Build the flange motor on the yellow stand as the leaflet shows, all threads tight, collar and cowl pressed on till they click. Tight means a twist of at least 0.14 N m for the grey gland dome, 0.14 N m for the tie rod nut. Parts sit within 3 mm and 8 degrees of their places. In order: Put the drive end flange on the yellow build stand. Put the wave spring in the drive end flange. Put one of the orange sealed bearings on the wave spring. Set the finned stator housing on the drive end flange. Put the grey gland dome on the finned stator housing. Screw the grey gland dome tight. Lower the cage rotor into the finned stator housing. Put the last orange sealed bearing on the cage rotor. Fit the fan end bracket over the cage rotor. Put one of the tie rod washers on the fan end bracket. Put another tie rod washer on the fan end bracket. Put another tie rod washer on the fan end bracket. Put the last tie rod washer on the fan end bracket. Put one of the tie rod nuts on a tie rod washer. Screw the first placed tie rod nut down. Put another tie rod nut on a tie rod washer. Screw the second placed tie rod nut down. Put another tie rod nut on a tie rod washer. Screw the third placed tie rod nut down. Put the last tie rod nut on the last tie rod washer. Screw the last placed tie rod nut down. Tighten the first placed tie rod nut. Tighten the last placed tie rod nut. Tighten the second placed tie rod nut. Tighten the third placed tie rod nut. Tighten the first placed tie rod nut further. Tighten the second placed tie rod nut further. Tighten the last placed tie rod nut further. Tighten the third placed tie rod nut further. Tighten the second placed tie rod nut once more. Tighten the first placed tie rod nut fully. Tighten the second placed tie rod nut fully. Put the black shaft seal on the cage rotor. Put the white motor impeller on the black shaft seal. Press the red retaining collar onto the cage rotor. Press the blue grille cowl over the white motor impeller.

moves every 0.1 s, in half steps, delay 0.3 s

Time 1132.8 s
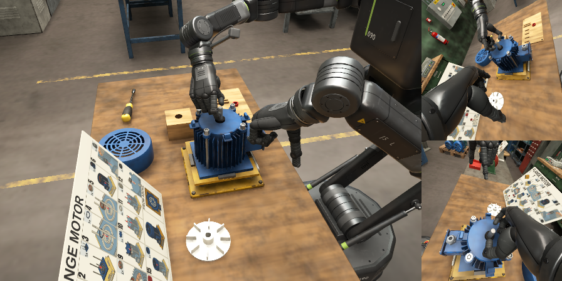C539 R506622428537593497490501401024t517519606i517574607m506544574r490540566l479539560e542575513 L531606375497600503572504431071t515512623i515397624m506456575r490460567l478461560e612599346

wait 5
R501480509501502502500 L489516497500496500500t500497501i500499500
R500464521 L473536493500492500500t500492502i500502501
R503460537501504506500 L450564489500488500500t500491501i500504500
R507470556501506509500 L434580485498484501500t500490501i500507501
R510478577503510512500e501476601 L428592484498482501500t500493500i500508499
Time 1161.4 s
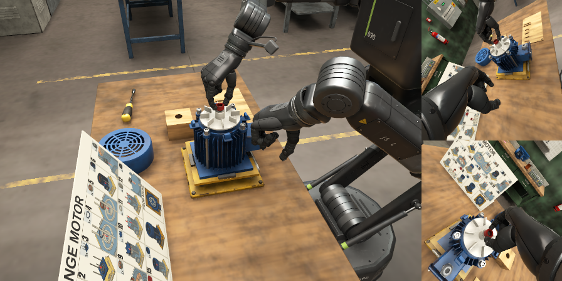C539 R504616428504600500417503445010t515529624i515563625m507545563r489543556l478542551e541566520 L532606374497600502572503431022t515479624i515428626m506457574r490460566l479461559e612600347

R501498502
R501500502
R502502503
R500504504
hold
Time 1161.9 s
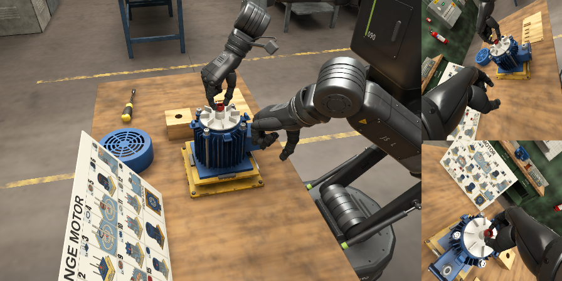C539 R504616428504600500417503445010t515529624i515563625m507545563r489543556l478542551e541566520 L532606374497600502572503431022t515479624i515428626m506457574r490460566l479461559e612600347

R499502503
R501502502t500509498
hold
hold
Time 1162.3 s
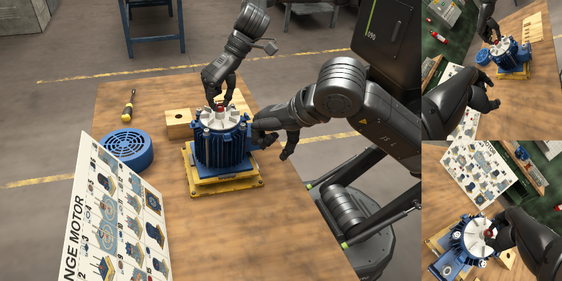C539 R504617428504600500417503445008t516530623i515562625m507545563r489543556l478542551e541567520 L532606374497600502572503431022t515479624i515428626m506457574r490460566l479461559e612600347

R502502503
hold
hold
R501504502
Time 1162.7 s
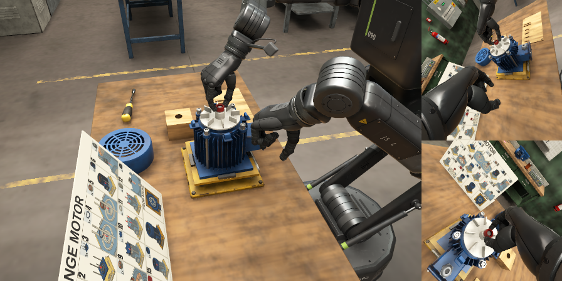C539 R504617428504600500417503445010t515529624i515562625m507545563r489543556l478542551e541567520 L532606374497600502572503431022t515479624i515428626m506457574r490460566l479461559e612600347

R499504503
R499506503e500496496
hold
hold
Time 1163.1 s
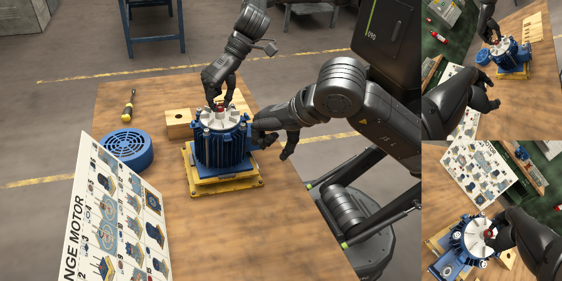C539 R504618428504600500417503445010t515529624i515562625m507545563r489543556l478542551e541567520 L532606374497600502572503431022t515479624i515428626m506457574r490460566l479461559e612600347

R500506504
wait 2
R499502503
R498496501
R498492501
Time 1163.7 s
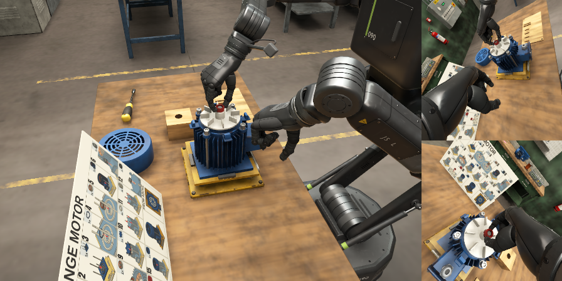C539 R504618428504600499417503444010t515528624i515562625m507545563r489543556l478542551e541566520 L532606374497600502572503431022t515479624i515428626m506457574r490460566l479461559e612600347

R498490501
hold
hold
hold
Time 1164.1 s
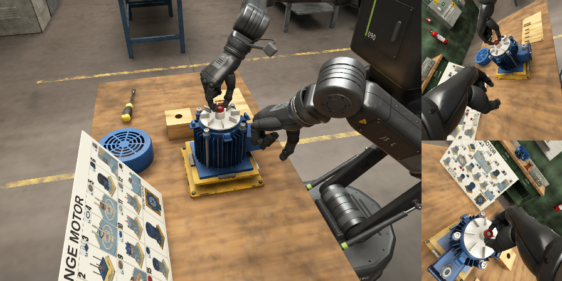C539 R504617428504600500417504445010t515528624i515562625m507545563r489543556l478542551e541566519 L532606374497600502572503431022t515479624i515428626m506457574r490460566l479461559e612600347

Rt500513497i501492498
hold
hold
R501498502500500500500
hold
hold
hold
R501498502
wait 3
Rt500508498i501494499
R499494503t500502500i500498500
R499492503498500501500t500499500i500501500
R499492503t500499500
R501494502t500499500i500502500
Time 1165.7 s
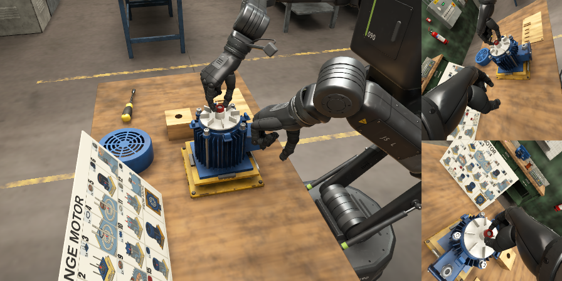C539 R504617428504600500417504445010t515528624i515562625m507545563r489543556l478542551e541566519 L532606374497600502572503431022t515479624i515428626m506457574r490460566l479461559e612600347

Rt500499500i500503500
Rt500495499i500507500m500500502r500499502l500499501
Rt500494499i500507500m500499505r500498504l500499504
Rt500496499m500500506r501496505l500499503
